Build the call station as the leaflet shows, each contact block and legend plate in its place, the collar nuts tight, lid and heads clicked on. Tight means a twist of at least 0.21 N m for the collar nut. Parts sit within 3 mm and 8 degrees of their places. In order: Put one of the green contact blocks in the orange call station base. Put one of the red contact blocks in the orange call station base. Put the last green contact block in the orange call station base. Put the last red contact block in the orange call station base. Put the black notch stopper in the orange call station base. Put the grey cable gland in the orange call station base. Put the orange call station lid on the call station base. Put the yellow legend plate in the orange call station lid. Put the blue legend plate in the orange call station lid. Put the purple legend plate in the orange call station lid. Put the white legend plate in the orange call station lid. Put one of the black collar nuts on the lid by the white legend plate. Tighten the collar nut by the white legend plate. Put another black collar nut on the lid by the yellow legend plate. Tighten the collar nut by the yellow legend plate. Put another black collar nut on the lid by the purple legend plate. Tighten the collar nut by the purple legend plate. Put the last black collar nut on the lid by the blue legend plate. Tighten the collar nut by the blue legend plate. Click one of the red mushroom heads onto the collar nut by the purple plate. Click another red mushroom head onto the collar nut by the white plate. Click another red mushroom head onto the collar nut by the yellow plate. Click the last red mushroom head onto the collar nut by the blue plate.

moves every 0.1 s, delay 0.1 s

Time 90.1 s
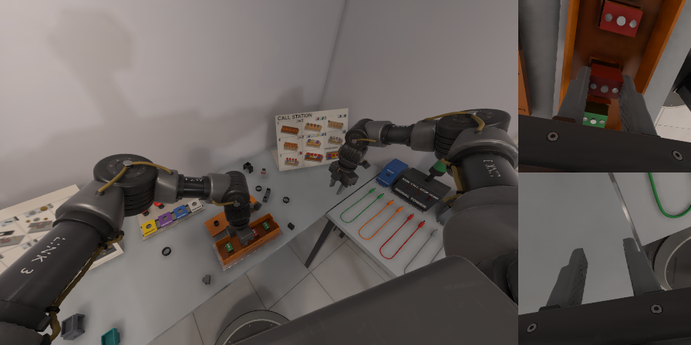C545 R588657379500600500536500407038e616557334 L485670329500600500551500414029e434571314

hold
hold
L500501500
L501502500
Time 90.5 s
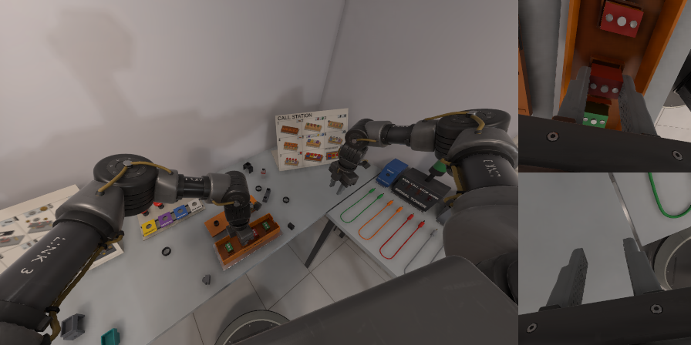C545 R588657379501600500536500407038e616557334 L485670329500600500551500414029e435571314

L501503500
L500503500
L499504500
L500505499
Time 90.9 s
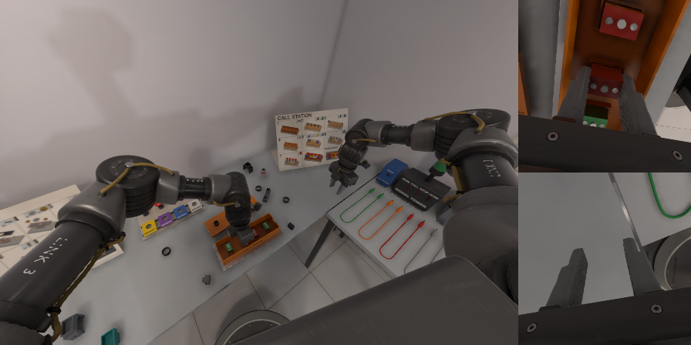C545 R588657379500600500536500407038e616557334 L486671329500600500551500414029e435571314

L500505499
L500505500
L500504500
L500503500
